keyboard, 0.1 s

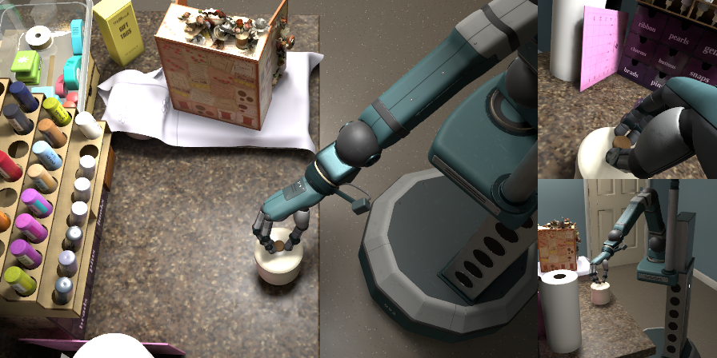R 13 1050 391, -10 89 -44, -98 -16 -9, 15, tips 16 32 124, 21 61 125, 4 62 125. Camera 1157, -1 90 45, 100 1 0

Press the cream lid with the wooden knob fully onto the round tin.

> f4 w1 x15 thumb 0 3 -1 index -1 -1 0
